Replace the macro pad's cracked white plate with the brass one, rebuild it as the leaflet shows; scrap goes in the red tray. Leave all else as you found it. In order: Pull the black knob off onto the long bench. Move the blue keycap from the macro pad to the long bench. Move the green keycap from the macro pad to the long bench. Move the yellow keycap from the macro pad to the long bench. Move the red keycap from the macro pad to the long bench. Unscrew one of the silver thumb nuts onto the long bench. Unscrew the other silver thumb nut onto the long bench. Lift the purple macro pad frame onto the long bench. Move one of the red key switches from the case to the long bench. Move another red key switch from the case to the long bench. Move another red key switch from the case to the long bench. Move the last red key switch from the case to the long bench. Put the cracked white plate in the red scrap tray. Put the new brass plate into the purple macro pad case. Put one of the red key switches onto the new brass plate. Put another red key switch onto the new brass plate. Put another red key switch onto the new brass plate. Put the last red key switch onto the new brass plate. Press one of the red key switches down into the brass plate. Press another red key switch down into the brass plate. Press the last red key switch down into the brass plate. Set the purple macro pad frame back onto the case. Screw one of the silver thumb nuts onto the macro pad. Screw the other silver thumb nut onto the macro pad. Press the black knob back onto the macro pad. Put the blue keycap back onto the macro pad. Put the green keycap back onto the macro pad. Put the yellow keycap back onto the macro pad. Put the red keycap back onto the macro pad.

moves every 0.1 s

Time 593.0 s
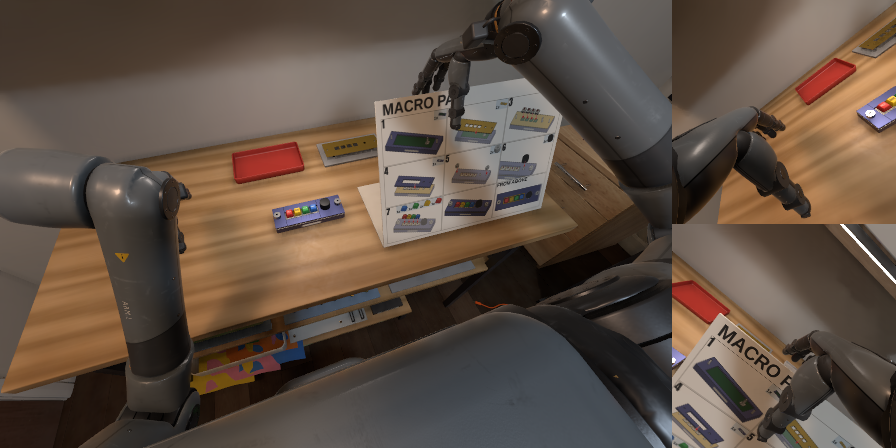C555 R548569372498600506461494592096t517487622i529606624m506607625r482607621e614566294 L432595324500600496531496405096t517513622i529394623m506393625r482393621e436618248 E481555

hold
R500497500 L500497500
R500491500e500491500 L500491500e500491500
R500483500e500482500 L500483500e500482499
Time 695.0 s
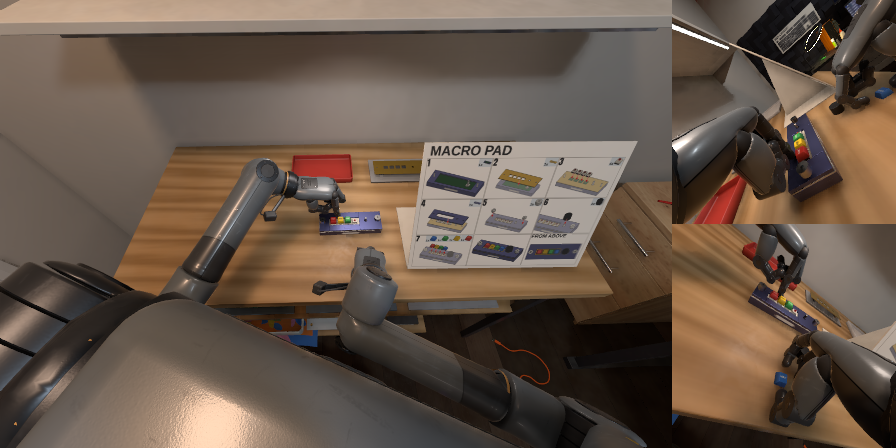C556 R517650318502600506515494599019t517522607i526571609m506543574r487541566e585613242 L500640358537593506408537491000t523456581i524451624m506456575r487459567e425617277 E522556

Rt500505499i499493499m500500497r500500497
hold
R500498500t501504499i500496499m500500497r500500497
R500493501t501503500m500500497r500500497
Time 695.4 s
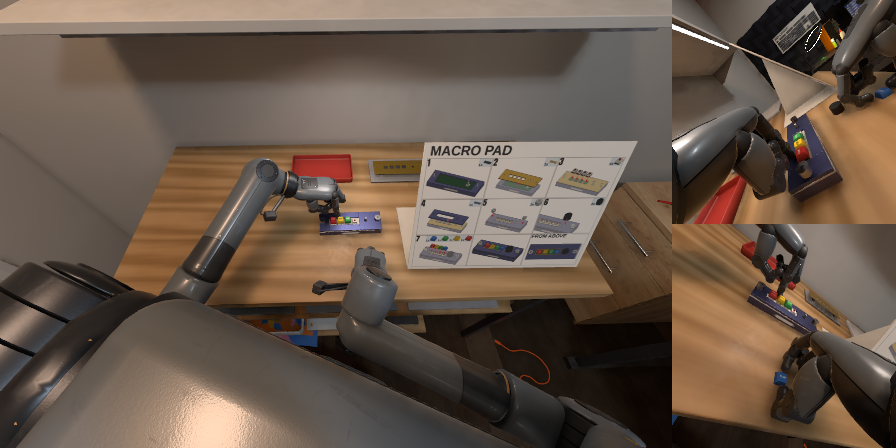C556 R517650318502600506516494599011t518526606i526564607m506544571r487540563e585613242 L500640358537593506408537491000t523456581i524451624m506456575r487459567e425617277 E522556

R499485501t500498501i500504501m500500504r500500504
R499479502
R501505501 L500500501
Ri500501501
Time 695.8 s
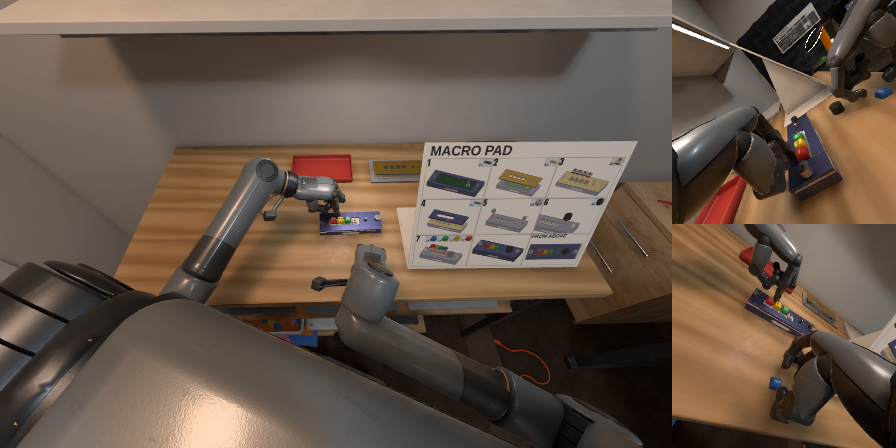C556 R517648318502600506516494599015t518525607i526568608m506543575r487540567e585613242 L500640358537593506408537491000t523456581i524450625m506456575r487459567e425617277 E522556

L501501500
hold
hold
R500495499
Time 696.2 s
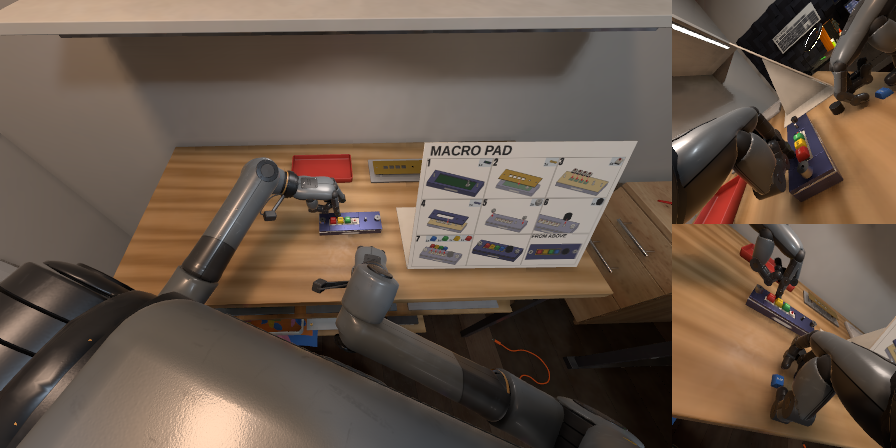C556 R517648318502600506516494599015t518525607i526568609m506544575r487540567e585613242 L500640358537593506408537491000t523456581i524450625m506456575r487459567e425617277 E522556

R500490500 Li500496500
R500483502
R499480505e499497511 Li500496500
R497485512 Li500496500
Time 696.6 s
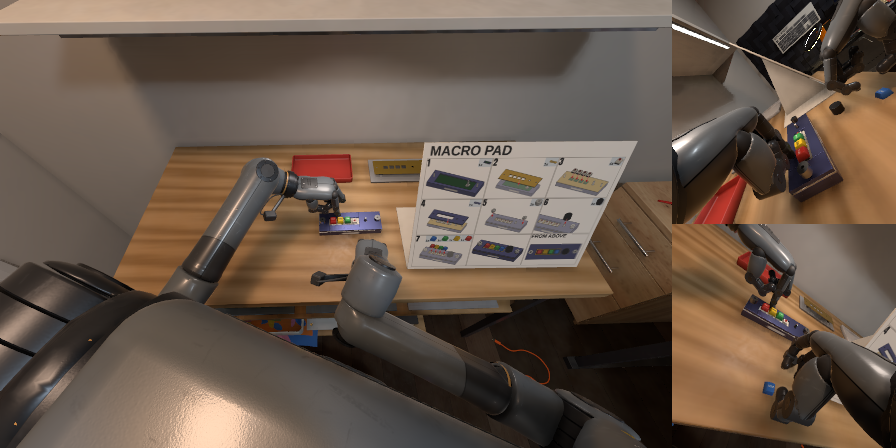C556 R516641319502600506516493599015t517525607i526568609m506544575r487540567e584613244 L500640358537593506408537491000t523456581i524450625m506456575r487459567e425617277 E522556

R496492519
R496497523 Li500497500
R496499524
R497499524 Li500497500
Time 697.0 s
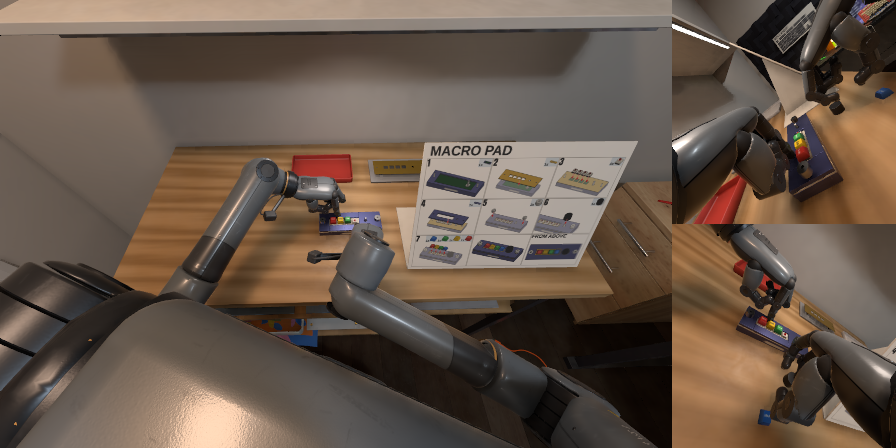C556 R515640327502600506516494599015t518525607i526568609m506544575r487540567e580612251 L500640358537593506408537491000t523456581i524450625m506456575r487459567e425617277 E522556

R498499525 Li500497500
R497500525 Li500497500
R497500524 Li500497500
R496499523 Li500497500
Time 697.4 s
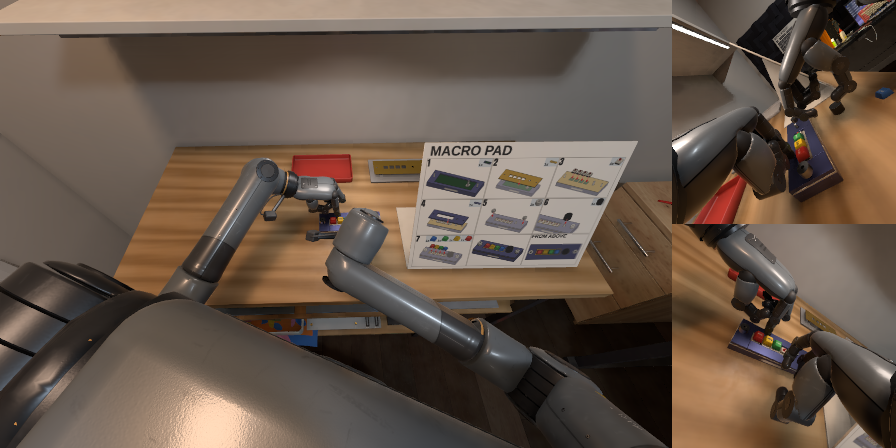C556 R513639339502600506516494599015t517525607i526568609m506544575r487540567e577610257 L500640358537593506408537491000t523456581i524450625m506456575r487459567e425617277 E522556

R496498523e493493516
R496498524e494492517
R496499524 Li500498500
R496499524
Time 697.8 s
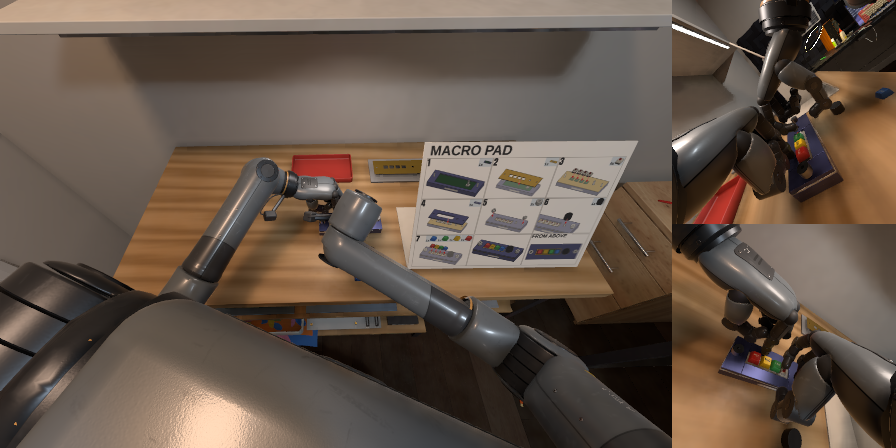C556 R512639348502600506516494599015t517525607i526568609m506544575r487540567e573607264 L500640358537593506408537491000t523456581i524450625m506456575r487459567e425617277 E522556

R497500522
R498505516
R499511508
R500511503 Li500498500
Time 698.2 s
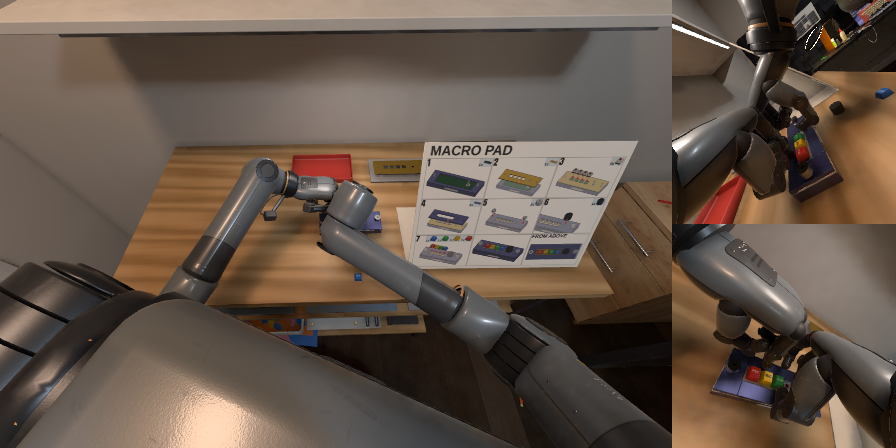C556 R511641355502600506516494599015t518525607i526568609m506544575r487540567e570605268 L500640358537593506408537491000t523456581i524450625m506456575r487459567e425617277 E522556

R500508501 Li500498500
R499504500 Li500498500
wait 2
Li500498500
Li500498500
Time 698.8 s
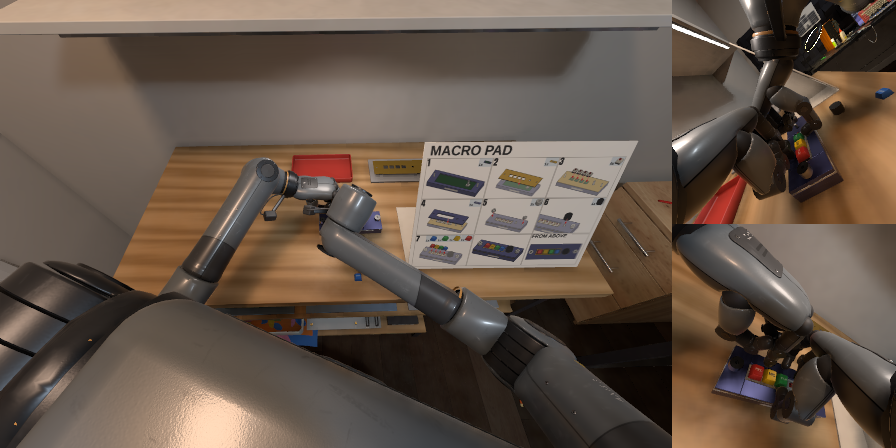C556 R511643356502600506516494599015t517525607i526568609m506544575r487540567e570606268 L500640358537593506408537491000t523456581i524451625m506456575r487459567e425617277 E522556

Li500498500
Li500498500
Li500498500
Li500498500
Li500498500
Li500498500
Li500498500
R500500499 Li500498500
Li500498500
R500501500 L500502500i500498500
R500502500 Li500498500
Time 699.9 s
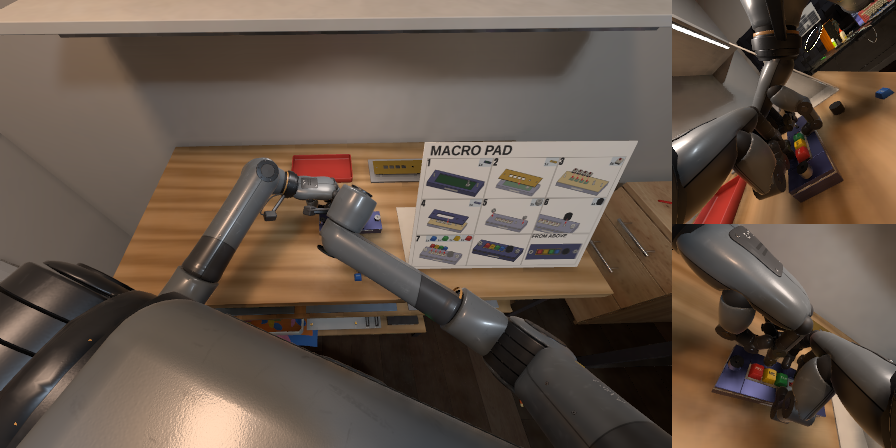C556 R511643355502600506516494599015t518525607i526568609m506544575r487540567e570606268 L500640358537593506408537491000t523456581i524451624m506456575r487459567e425617277 E522556

L500503500i500498500
Li500498500
R501501500 Li500498500
Li500498500
Li500498500
R500501500 Li500498500
Ri500501500 Li500498500
Li500498500
Li500498500
Li500498500
Li500498500
Li500498500
R500502500 Li500498500
Ri500500501 Li500498500
Li500498500
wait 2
Rt500505500i500495500
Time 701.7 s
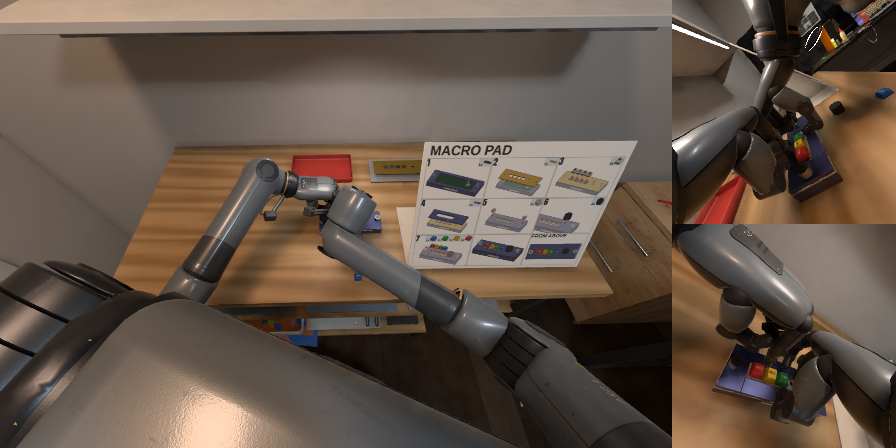C556 R511644355502600507516493599015t518525607i526568609m506544575r487540567e570606267 L500640358537593506408537491000t523456581i524451624m506456575r487459567e425617277 E522556

hold
R500501500
Ri500495500
hold
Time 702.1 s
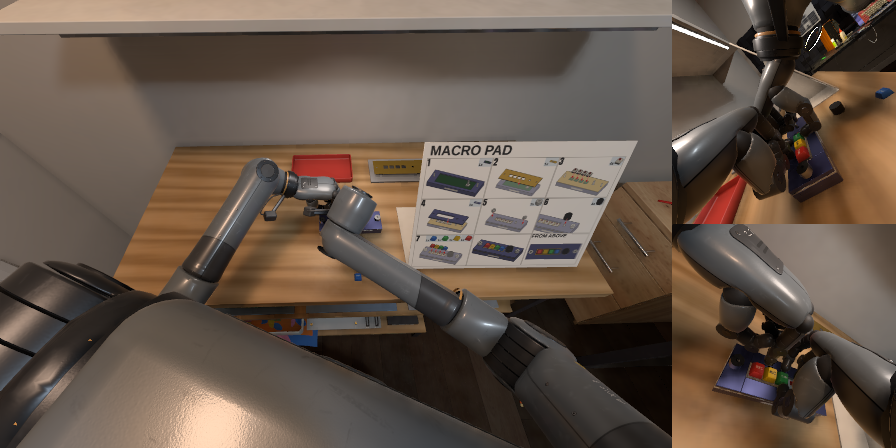C556 R511644355502600506516493599008t518529607i525564609m506544575r487540567e570606267 L500640358537593506408537491000t523456581i524451624m506456575r487459567e425617277 E522556

R500502500t500501500i500496500
Rt500498500i500496500
Ri500496500
R500501501i500498501 Li500498500m500499500
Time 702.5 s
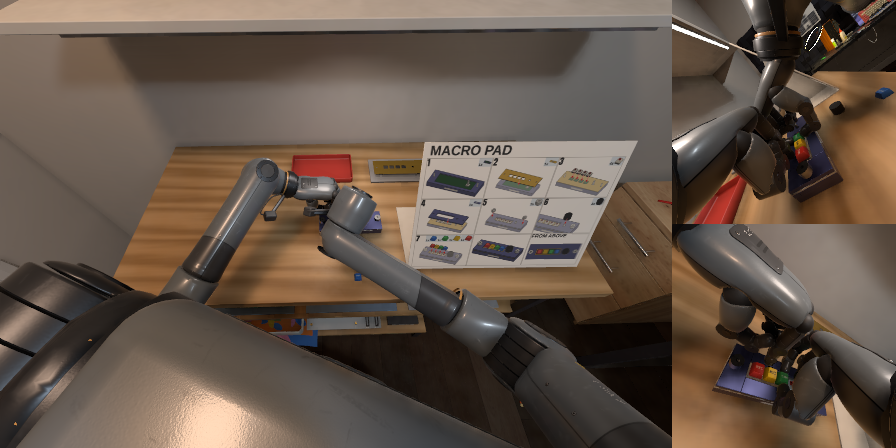C556 R511644355502600506516493599006t518529607i525559608m506544575r487540567e570606267 L500640358537593506408537491000t523456581i524451624m506457575r487459567e425617277 E522556

Rt500502500i500499500m500500499r500500499
Rt500504499i500498498m500500497r500500497
hold
Rt500504499i500497499m500500497r500500497 Li500498500
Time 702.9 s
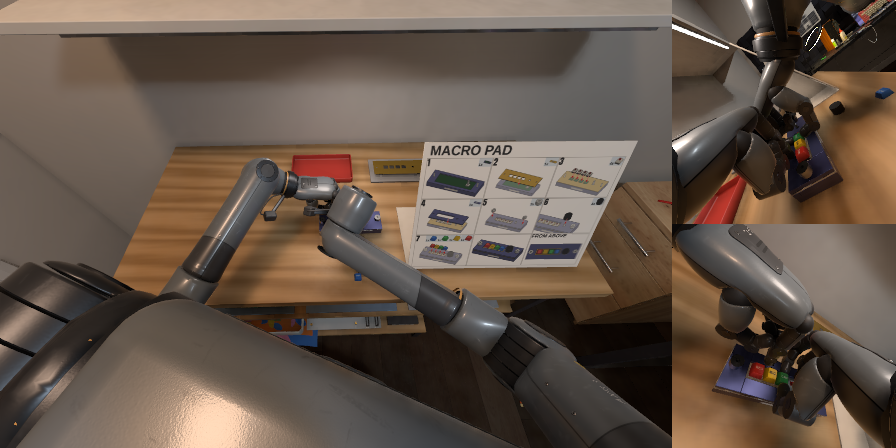C556 R511644355502600506516494599004t517530607i525558608m506544573r487541565e570606267 L500640358537593506408538491000t523456581i524451625m506456575r487459567e425617277 E522556

R500501500m500500497r500500497 Li500498500
Rm500500497r500500497 Li500498500
R500500500t501504499i500496498m500500497r500500497
Rm500500497r500500497
